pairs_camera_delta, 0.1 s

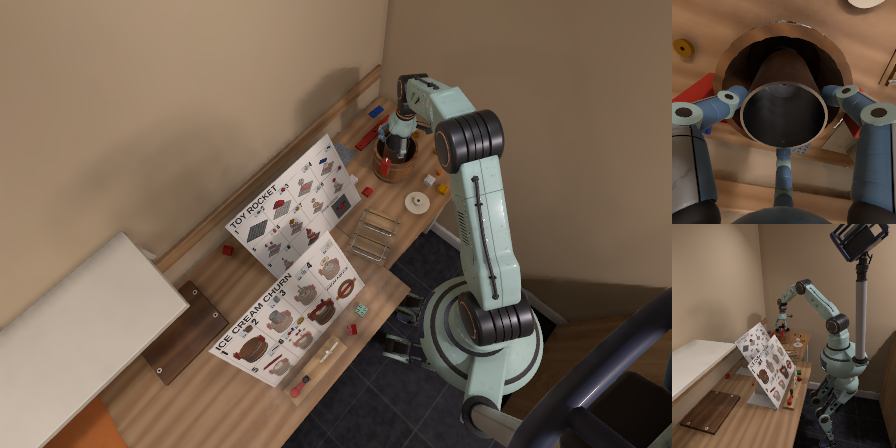R 211 -281 1108, 0 36 93, -80 56 -21, 78, tips 0 -48 146, 41 24 147, -40 22 146. Base. Camera 1861, -4 -37 -93

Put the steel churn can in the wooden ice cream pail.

position x=-1 y=+1 z=+2 rotation rx=+0.1 ry=+0.0 rz=+0.0 grip=-15 thumb thumb_x=-1 thumb_y=+13 thumb_z=-2 index index_x=-17 index_y=-8 index_z=-3 middle middle_x=+18 middle_y=-11 middle_z=-4 | base forward=+0 left=+0 turn_left=+0.0
